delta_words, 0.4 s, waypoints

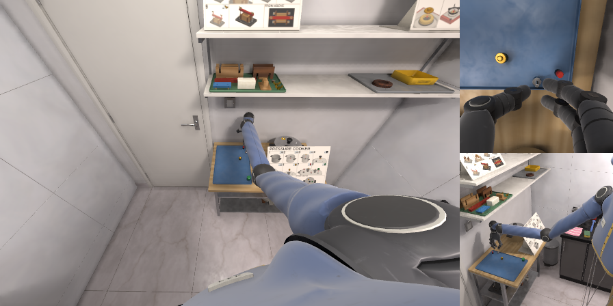R 135 852 966, 0 100 1, 7 -1 100, 17, tips 0 -21 177, 15 19 178, -15 19 178. Base. Head -26 44. Camera 951, 0 70 71, 100 0 0

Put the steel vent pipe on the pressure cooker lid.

R down 59 away 3 ccw 6 open 1t500500500i500500500m500500500 B500500500 E501500
